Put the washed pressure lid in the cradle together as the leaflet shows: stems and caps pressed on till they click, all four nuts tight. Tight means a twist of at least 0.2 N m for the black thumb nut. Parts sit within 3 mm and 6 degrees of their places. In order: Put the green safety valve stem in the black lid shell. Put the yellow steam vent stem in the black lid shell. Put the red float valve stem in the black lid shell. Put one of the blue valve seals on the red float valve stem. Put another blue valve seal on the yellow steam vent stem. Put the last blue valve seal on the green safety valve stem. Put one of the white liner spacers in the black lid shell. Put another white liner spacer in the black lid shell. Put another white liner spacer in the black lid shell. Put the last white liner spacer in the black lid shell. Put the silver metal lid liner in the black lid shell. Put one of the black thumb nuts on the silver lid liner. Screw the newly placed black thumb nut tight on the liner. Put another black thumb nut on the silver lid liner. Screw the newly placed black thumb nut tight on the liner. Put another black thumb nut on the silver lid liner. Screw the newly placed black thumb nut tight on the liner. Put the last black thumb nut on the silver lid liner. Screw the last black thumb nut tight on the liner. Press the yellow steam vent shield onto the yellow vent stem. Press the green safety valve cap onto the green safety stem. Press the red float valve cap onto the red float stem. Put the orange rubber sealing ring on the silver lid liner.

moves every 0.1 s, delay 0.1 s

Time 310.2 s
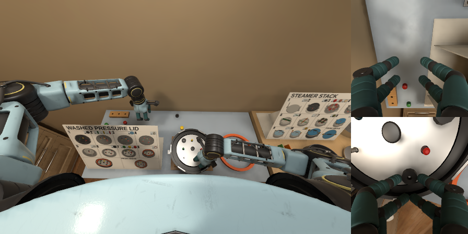C561 R532657274503600492591500541024t518480630i519520630m481508627r481492627e602591258 L453641335500600500496500400034t518525631i519475631m481475631r481525631e396557293 E500560

Rt500499501i500501501m500509502r500491502
Rt500499501m500510503r500490503
R500499499500496500500m500510503r500490503
R502498501500480500500m500507502r500493502
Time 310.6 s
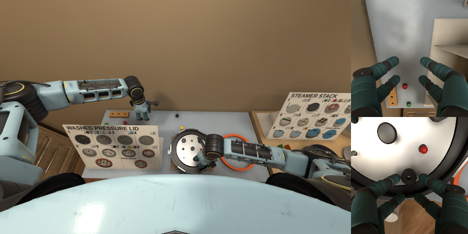C561 R532657274503600492593500535030t518477631i519523631m481516629r481484629e602591257 L453641335500600500496500400034t518525631i519475631m481475631r481525631e396557293 E500560

R504498502501460500500i500501500
R506499505501443500500
R506500507500433500500m500502500e501488518
R505500509500428500500r500499500e501486520
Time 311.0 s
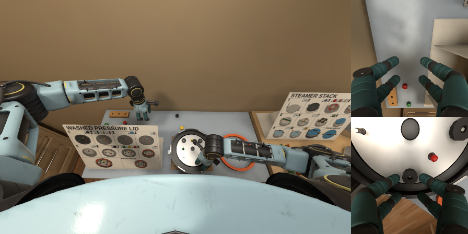C561 R533657276506600495566500576031t518477631i519524631m481522631r481478631e603589260 L453641335500600500496500400034t518525631i519475631m481475631r481525631e396557293 E500560

R503500510500428500500t500505500i500495500m500496500r500505500e501486519
R502500509500431500500r500505500e500487517
R500500507500442500500t500505500i500495500
R501500502500479499500t501500500i500499500m500496500r500504500
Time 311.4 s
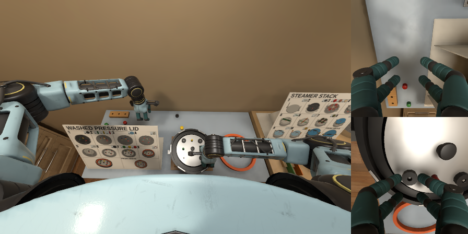C561 R534657279508600501486500599025t518480631i519521631m481520631r481481631e603585266 L453641335500600500496500400034t518525631i519475631m481475631r481525631e396557293 E500560

R501500496500519500500t500504499i500492498m500495499r500506499
R500500491500551500500t500514494i500478491m500481492r500519492
R499500489500566500500t500523489i500466482m500470484r500530483
R497500488500572500500t500524488i500464479m500472483r500528482e498512485
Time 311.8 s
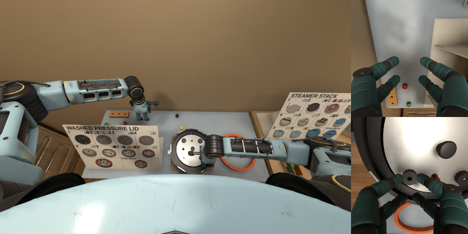C561 R534657279508600500498500600021t518482631i519519631m481512629r481489629e603585265 L453641335500600500496500400034t518525631i519475631m481475631r481525631e396557293 E500560

R495500489500572500500t500518492i500472486m500484490r500516490e498511485
R493500491500569500500t500506498i500490497m500495498r500505498e498510486
R494500493500558500500t500498501i500501500m500502501r500498501
R498499497500521500500t500496500i500503500m500504501r500496501
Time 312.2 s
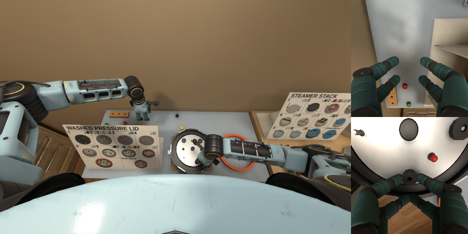C561 R533657275506600494574500567020t518483630i519519631m481506626r481495626e602590260 L453641335500600500496500400034t518525631i519475631m481475631r481525631e396557293 E500560

R503498500500481500500t500495500i500505500m500506500r500495500
R506498504500449500500r500496500
R506499507500434500500t500499500i500501500m500507501r500492501
R505500509500429500500t500500501m500508503r500490503e501487519
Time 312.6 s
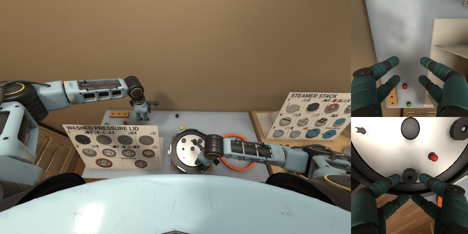C561 R533657275506600494573500569030t518478630i519523631m481511627r481490627e602589260 L453641335500600500496500400034t518525631i519475631m481475631r481525631e396557293 E500560

R503500510500428500500t500504501i500495500m500504504r500495504e501486519
R501501509500431500500r500498503e501486518
R500501507500442500500t500505500i500495500m500499502r500502502
R501501502500479500500t500502500i500499500m500500501r500500501
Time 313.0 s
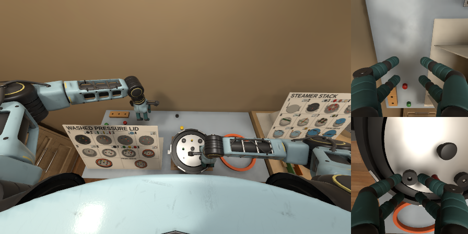C561 R534657279508600501486500599024t518481631i519521631m481517631r481483631e603585266 L453641335500600500496500400034t518525631i519475631m481475631r481525631e396557293 E500560

R501500496500519500500t500510497i500485495m500487495r500513495
R501500491500551500500t500518492i500472487m500474487r500526487
R500500489500566500500t500522489i500466482m500471483r500530482
R497500489500572500500t500518491i500471485m500483490r500517490e499511486
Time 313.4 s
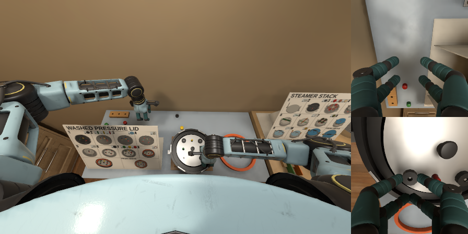C561 R534658278508600499508500600019t518483631i519519631m481506627r481495627e603585265 L453641335500600500496500400034t518525631i519475631m481475631r481525631e396557293 E500560

R495500490500572500500t500514495i500477491m500488494r500512494
R494499491500569500500t500505499i500492498m500496498r500504498
R494499493500558500500t500499500i500501500m500501500r500499500
R498499497500521500500t500497500i500504500m500503500r500497500
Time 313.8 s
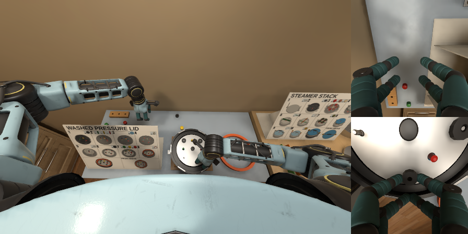C561 R533658275505600493580500560021t518482631i519519631m481506627r481494627e603589260 L453641335500600500496500400034t518525631i519475631m481475631r481525631e396557293 E500560

R503498501500481500500t500496500i500505500m500505500r500495500
R506498505500449500500t500494500i500506500m500511502r500488502e501490515
R506499507500434500500t500496500i500502500m500512503r500487503e502487519
R505500509500429500500t500499500m500510503r500489503e501487519
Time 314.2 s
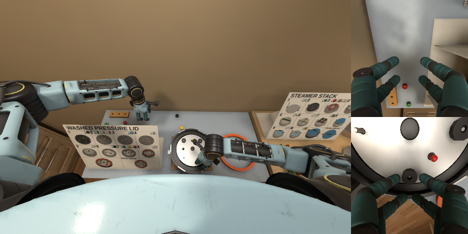C561 R533657276506600494565500576032t518477631i519525631m481514628r481486628e602590260 L453641335500600500496500400034t518525631i519475631m481475631r481525631e396557293 E500560

R503500509500428500500t500505500i500495500m500501502r500499502e501487518
R501500509500431500500
R500501507500442500500t500505500i500495500
R500501502500479500500t500505500i500498500m500497500r500503500
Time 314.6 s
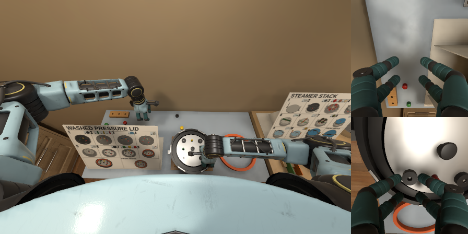C561 R534657279508600501486500599025t518480631i519521631m481518631r481482631e603585266 L453641335500600500496500400034t518525631i519475631m481475631r481525631e396557293 E500560

R500501496500519500500t500508497i500486495m500488495r500512495
R499500491500551500500t500516493i500473488m500475488r500525488
R498500489500566500500t501523488i500463479m500469481r500532480e498511487
R496500488500572500500m500478486r500523485e498511486
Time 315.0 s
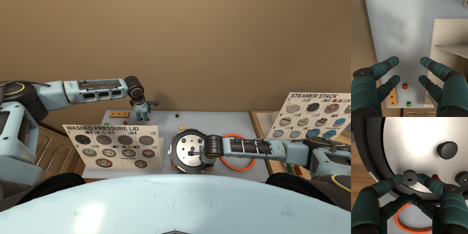C561 R534658278508600499508500600020t518483630i519519631m481505626r481494626e603586265 L453641335500600500496500400034t518525631i519475631m481475631r481525631e396557293 E500560

R494499489500572500500t500518492i500471486m500483490r500518490e499511485
R493499491500569500500t499506498i500490496m500494497r500506497e498512484
R493499493500561500500t499498500i500501500m500501500r500498500e498510485
R495499495500541500500t500496500i500503500m500503500r500497500
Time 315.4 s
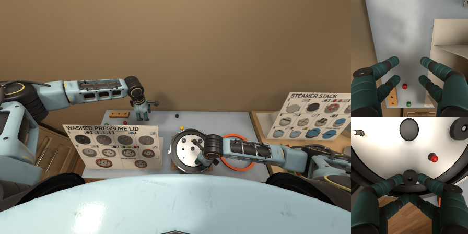C561 R533658275506600493574500567020t518483630i519519631m481505626r481495627e602590260 L453641335500600500496500400034t518525631i519475631m481475631r481525631e396557293 E500560

R498500496500521500500t500495500i500504500m500505500r500496500
Rr500497500
R500500499t500499500
Rt500500501i500499500m500508503r500491503
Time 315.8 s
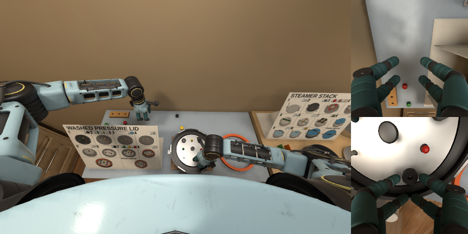C561 R531658274503600492593500536029t518478630i519523631m481510626r481490627e602591257 L453641335500600500496500400034t518525631i519475631m481475631r481525631e396557293 E500560

Rt500499500i500499500m500510503r500489503
Rt500499500m500510503r500490503
R501499500501489500500t500499500m500507502r500493502
R503498501501470500500
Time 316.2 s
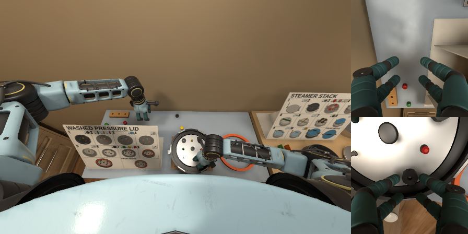C561 R532658274503600492593500536030t518477630i519523631m481520630r481480630e602591257 L453641335500600500496500400034t518525631i519475631m481475631r481525631e396557293 E500560

R506498503500450500500i500501500
R507499505500437500500m500502501
R506499508500430500500e502487519
R504499509500428500500r500499500e501486520
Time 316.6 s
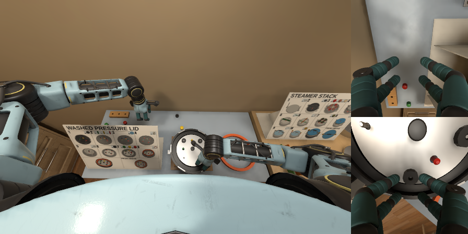C561 R533657276507600495557500582031t518477631i519524631m481523631r481477631e602589260 L453641335500600500496500400034t518525631i519475631m481475631r481525631e396557293 E500560

R502500509500429500500t501504500i500496500m500495500r500504500e500487519
R500501508500434499500m500495500e499489516
Ri500496500m500495500
R500501499500500500500t500504500i500501500m500495500r500504500
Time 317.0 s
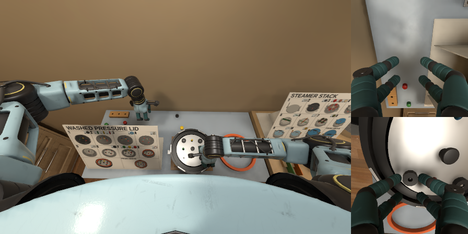C561 R534658279508600502478500598026t519480631i519522631m481520631r481480631e603585266 L453641335500600500496500400034t518525631i519475631m481475631r481525631e396557293 E500560

R501501493500537500500r500504500
R500500490500560500500t500503499i500493498m500494498r500505498
R499500489500569500500t500511495i500478492m500481491r500518492e499511486
R496500490500573500500t500519491i500466484m500471483r500529484
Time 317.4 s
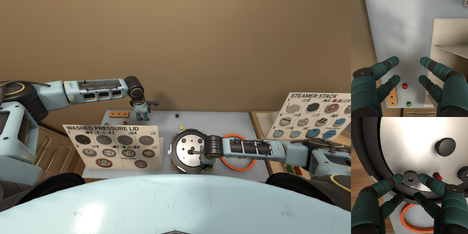C561 R534658278508600499519500598022t519483630i519521631m481514630r481486630e603586264 L453641335500600500496500400034t518525631i519475631m481475631r481525631e396557293 E500560

R494500491500571500500t500509497i500483494m500489495r500511495
R493499492500567500500t500499501i500503501m500510505r500490504
R496499495500541500500t500497501i500505501m500512505r500488504
R501498498500500500500t500495500i500507500m500513503r500487503
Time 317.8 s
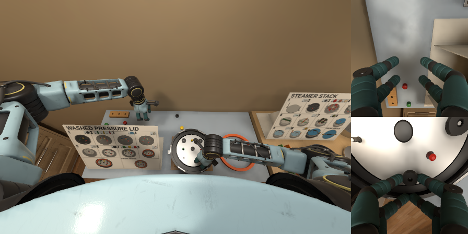C561 R532658275505600493585500552022t519482630i519521631m481509628r481490628e602591259 L453641335500600500496500400034t518525631i519475631m481475631r481525631e396557293 E500560

R505498502501463500500t500496500m500509501e502492512
R506498506501440500500i500501500m500508501r500494501e502488518
R505499508500431500500i500498500r500496501e502487519
R504499509500428500500t500499501e501486518
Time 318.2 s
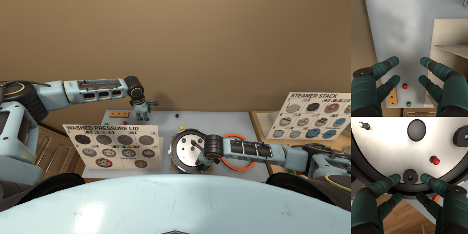C561 R533657276506600495565499576031t519478630i519526631m481520631r481480630e602589261 L453641335500600500496500400034t518525631i519475631m481475631r481525631e396557293 E500560

R502500509500429500500t500504500i500495500m500496500r500504500
R501501509500433500500t500504500i500495500r500504500
R500501505500459500500t500505500i500495500m500495500r500504500
R501501499500500499500t499500500i500499500m500499500r500500501
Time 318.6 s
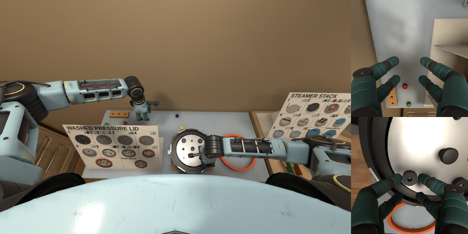C561 R534657280508600502478499598025t519481631i519521631m481519631r481481631e603585266 L453641335500600500496500400034t518525631i519475631m481475631r481525631e396557293 E500560

R501500493500537500500t500509497i500485495m500487495r500513495
R500501490500560500500t500518492i500472487m500474487r500526487e499510489
R499500489500569500500t500524488i500464480m500467480r500533480
R497500489500573500500t500522489m500478486r500522486
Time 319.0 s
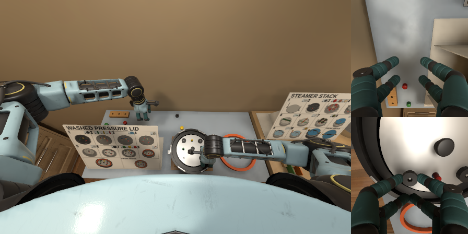C561 R534658278508600499519500598020t519483630i519519631m481505626r481494626e603586264 L453641335500600500496500400034t518525631i519475631m481475631r481525631e396557293 E500560

R495500490500571500500t500511496i500481493m500490495r500510495
R493500492500567500500t500499500i500501500m500501500r500499500
R496499494500541500500t500497501i500503501m500503501r500497501
R501498498500500500500t500496500i500504500m500505501r500495501e501497502
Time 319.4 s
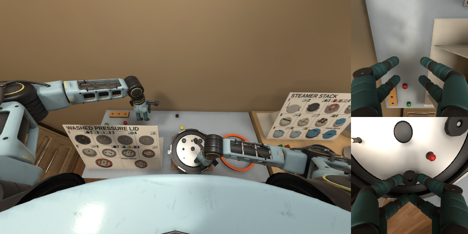C561 R532658275505600493585500552022t518482630i519520631m481506627r481493626e602591258 L453641335500600500496500400034t518525631i519475631m481475631r481525631e396557293 E500560

R505497502500463500500t500496500i500504499e502490513
R506498506500440500500i500502500m500507501r500494501e502488518
R505499508500431500500m500510502r500491502e501488518
R504500509500428500500t500499501m500510503r500491503e501488518
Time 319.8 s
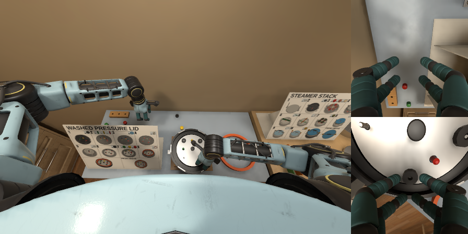C561 R533657276507600496557500582030t518478630i519524631m481512628r481487628e602589261 L453641335500600500496500400034t518525631i519475631m481475631r481525631e396557293 E500560

R502500509500429500500t500503501i500495500m500503503r500497503e500488517
R500501508500433500500e500489515
R499501505500459500500t500505500i500495500m500497501r500502501
R500502499500500500500t500501500i500499500m500500501r500499500
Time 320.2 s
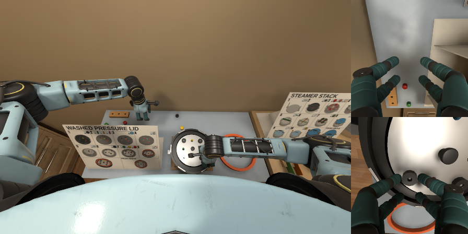C561 R534657280508600502478499598025t518480631i519521631m481518631r481482631e603585266 L453641335500600500496500400034t518525631i519475631m481475631r481525631e396557293 E500560

R501501493500537500500t500509497i500486495m500487495r500513495
R500501490500560500500t500518492i500473487m500474487r500526487
R499500489500569500500t500524488i500464480m500468480r500533481e499511485
R497500489500573500500m500478485r500522486e498511485
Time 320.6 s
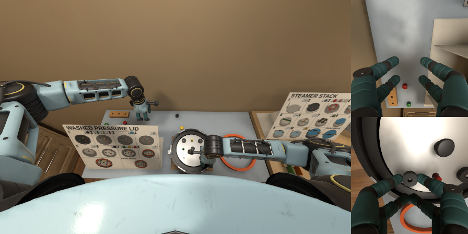C561 R534658278508600499519500598020t518483630i519519630m481505627r481494626e603586264 L453641335500600500496500400034t518525631i519475631m481475631r481525631e396557293 E500560

R495499490500571500500t500511496i500481492m500489494r500511494e498511485
R494499492500567500500t500499500i500501500m500501500r500499500e498511484
R494499494500552500500t500497500i500503500m500503500r500497500e498508487
R496499496500530500500t500496500i500504500m500504500r500495500
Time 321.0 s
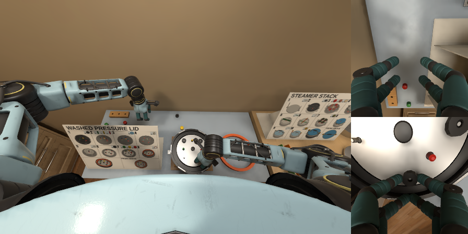C561 R532658275505600493585500552023t518481630i519520631m481507627r481493626e602590259 L453641335500600500496500400034t518525631i519475631m481475631r481525631e396557293 E500560

Rt500496500i500504500m500504500r500496500
R500500499500503500500t500498501r500497501
Ri500501500m500507502r500494502
Ri500499500m500509503r500491503
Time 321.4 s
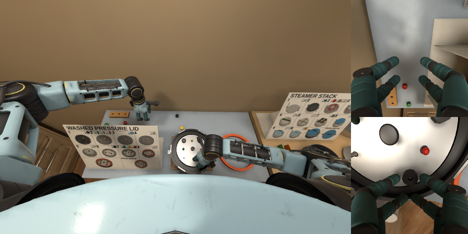C561 R531658274503600492593500536031t518477631i519524631m481511627r481489627e602592257 L453641335500600500496500400034t518525631i519475631m481475631r481525631e396557293 E500560

R501499500500489500500m500510503r500490503
R504498501500470500500t500499500
R506498502500451501500m500505502r500495502
R506499504500437501500m500503501r500497501
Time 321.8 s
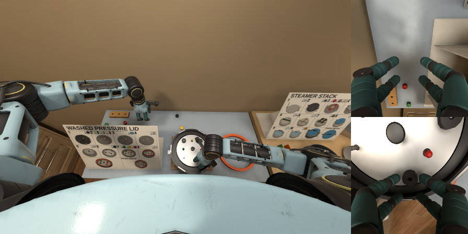C561 R532658275505600493584500554030t518477631i519523631m481521630r481480630e602591258 L453641335500600500496500400034t518525631i519475631m481475631r481525631e396557293 E500560

R505499507500430500500e502488519
R504500509500427500500r500498500e501487520
R503500510500429500500t500505500i500496500m500496500r500504500e501486519
R501501509500434500500
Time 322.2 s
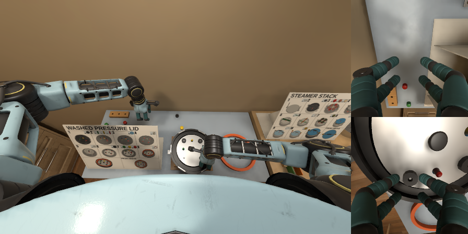C561 R534657277508600498527500596031t518477631i519523631m481523631r481477631e603587264 L453641335500600500496500400034t518525631i519475631m481475631r481525631e396557293 E500560

R500501505t500505500i500496500m500496500
R501501498500500500500t500502500i500496500m500496500r500504500
R501500493500537500500t500505498i500493498m500494498r500506498
R500500490500560500500t500514494i500479492m500481492r500519492
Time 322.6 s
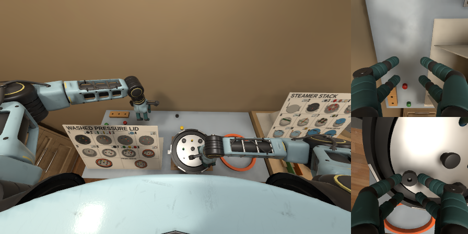C561 R534658280508600502475500597024t518481631i519520631m481518631r481482631e603584267 L453641335500600500496500400034t518525631i519475631m481475631r481525631e396557293 E500560

R498500489500569500500t500522490i500467483m500470484r500530484e498512486
R496499489500573500500t500523489i500465480m500472483r500527483e498511486
R494499490500571500500t500512495i500481492m500491495r500509495
R493499491500567500500t500499500i500501500m500506502r500494502
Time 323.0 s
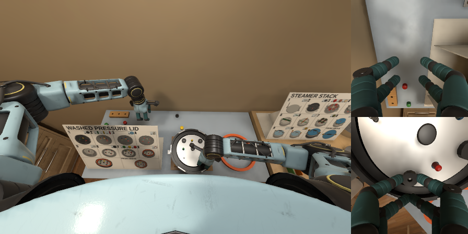C561 R533658276507600495559500581019t518484630i519518631m481505626r481495626e603588262 L453641335500600500496500400034t518525631i519475631m481475631r481525631e396557293 E500560

R496499494500541500500t500497500i500503500m500508502r500492502
R500498498500501500500t500495500i500504500m500509502r500491502
R504498502500463500500i500503500
R506499506500440500500t500498500e501489517
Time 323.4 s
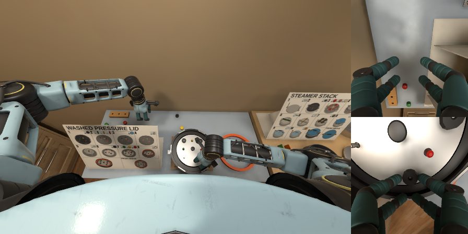C561 R532657275505600493584500555027t518479630i519522631m481513628r481487628e602591258 L453641335500600500496500400034t518525631i519475631m481475631r481525631e396557293 E500560

R506500508500430500500t500499501m500506502r500494502e502486520
R505500509500427500500m500506502r500494502
R503500509500429500500t500503501i500495501m500501503r500499503
R500500509500434500500t500504500i500495500
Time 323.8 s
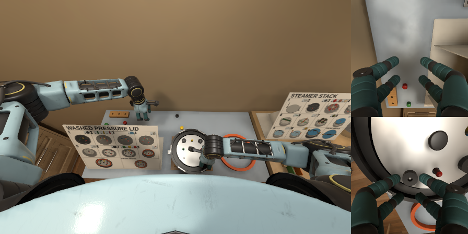C561 R534658278508600499516500599030t518478631i519523631m481519630r481481630e603587263 L453641335500600500496500400034t518525631i519475631m481475631r481525631e396557293 E500560

Rt500505500i500495500m500497501r500503501
R500500499500500500500t500504499i500493498m500495498r500505498
R500500494500537500500t500513495i500479492m500481492r500519492e499505494
R500501490500560500500t500522490i500467483m500470483r500530484e499509489
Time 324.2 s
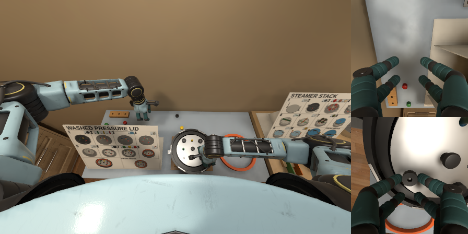C561 R534658279508600502481500598023t518481631i519520631m481514630r481486630e603585266 L453641335500600500496500400034t518525631i519475631m481475631r481525631e396557293 E500560

R498500489500569500500t500524488i500464479m500471482r500528482e499511486
R496500489500573500500t500524489i500464480m500477486r500522486e499513484
R495499490500571500500t500512496i500480492m500488494r500512494e498512483
R494499491500567500500t500498501i500501500m500501500r500499500e498511484
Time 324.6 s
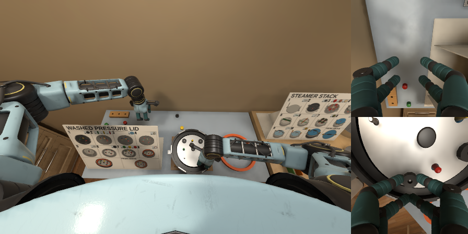C561 R533658276507600495559500581018t518484630i519518631m481505627r481495627e603588262 L453641335500600500496500400034t518525631i519475631m481475631r481525631e396557293 E500560

R496499493500541500500t500496501i500503500m500502500r500498500
R500499497500501500500t500495500i500504500m500504500r500496500
R504499501500463500500t500494500i500504499m500510501r500490501
R506499505500440500500t500497501i500503500m500512503r500488503
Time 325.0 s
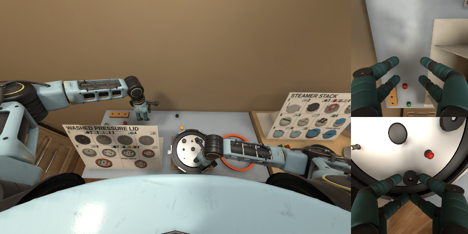C561 R532658275505600493583500555028t518479630i519523631m481509627r481491627e602591258 L453641335500600500496500400034t518525631i519475631m481475631r481525631e396557293 E500560

R506499508500431500500t500499500i500501500m500511503r500489503
R504499510500428500500i500499500m500508502r500492502e501486519
R502500510500429500500t500505500i500495500m500499502r500501502e500486519
R501500509500433500500t500504500m500497501r500502501e500487517
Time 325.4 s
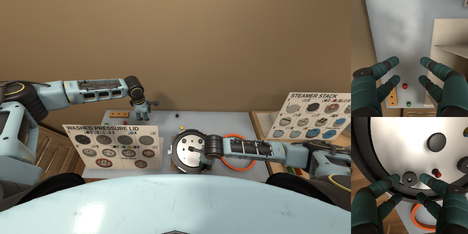C561 R534657278508600499517500599031t518477631i519524631m481521630r481479630e603587263 L453641335500600500496500400034t518525631i519475631m481475631r481525631e396557293 E500560

R500501505500459500500t500504500i500495500r500503500
R501501499500500500500t500499500i500495500m500497500r500503500
R501501494500537500500i500495500
R500501490500560500500t500507498i500491497m500490497r500510497
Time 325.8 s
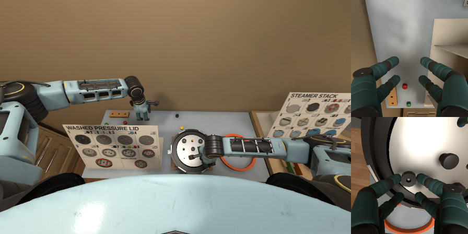C561 R534658280508600502481500598024t518479631i519519631m481517631r481483631e603584267 L453641335500600500496500400034t518525631i519475631m481475631r481525631e396557293 E500560

R498500489500569500500t500518494i500478490m500477489r500522490e498512486
R496500488500573500500t500526488i500467480m500468480r500532481e498511485
R494500489500571500500t500512495i500482492m500489494r500511494
R494500491500567500500t500497501i500500501m500509504r500491504
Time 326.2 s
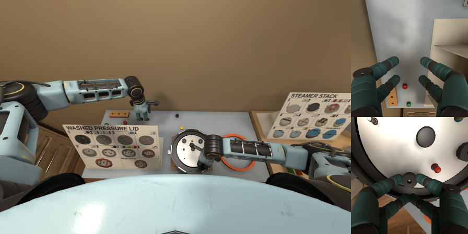C561 R533658276506600495559500581018t518483630i519517631m481505627r481494627e603588262 L453641335500600500496500400034t518525631i519475631m481475631r481525631e396557293 E500560

R495499493500552500500t500494502i500503501m500511504r500489504
R497500495500530500500t500492501i500504500m500512503r500488503
R498500496t500495500
R499500498500503500500t500499499i500501499
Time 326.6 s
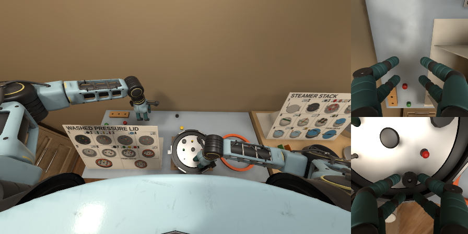C561 R532658274503600492593500537029t518476631i519521631m481515630r481484630e602592257 L453641335500600500496500400034t518525631i519475631m481475631r481525631e396557293 E500560

Rt500501500i500501500m500502500
hold
R501499500500489500500
R503498501500470500500
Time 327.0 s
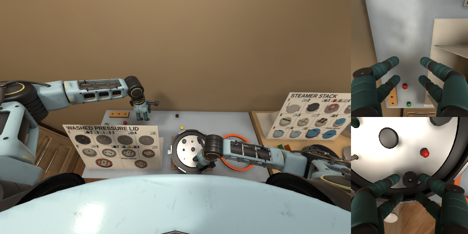C561 R532658274503600492593500536030t518476631i519523631m481518630r481481630e602592256 L453641335500600500496500400034t518525631i519475631m481475631r481525631e396557293 E500560

R505497503500450500500e502490515
R506498506500437500500e502487519
R506498508500430500500i500501500m500504500r500497500e502486519
R505499509500428500500m500505501r500496501e502487518
